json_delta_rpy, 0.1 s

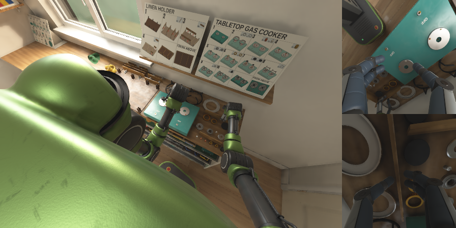R 697 -1 831, 0 0 -100, -99 -17 0, 20, tips 0 -19 145, 12 18 146, -12 18 146. L 435 296 1003, 0 1 -100, 65 76 0, 60, tips 0 39 145, 12 -38 146, -12 -38 146. Base. Head 39 60. Camera 86 44 1643, 39 32 -86, 63 -77 0

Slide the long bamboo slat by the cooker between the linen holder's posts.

{"right": {"position": {"x": 0.2, "y": -0.1, "z": -0.8}, "grip": 0.18}, "left": {"grip": 0.48}}
